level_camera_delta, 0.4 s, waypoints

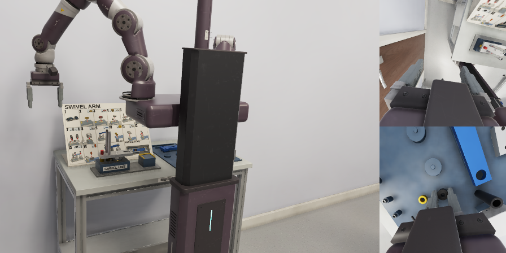R 115 533 1738, -29 95 -9, -27 1 96, 26. L -533 239 1229, 0 100 -1, 86 1 51, 94. Base. Camera 551, 2 23 97, 100 -7 0

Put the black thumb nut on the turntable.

R480472484500493500494 L500500500 B500500500
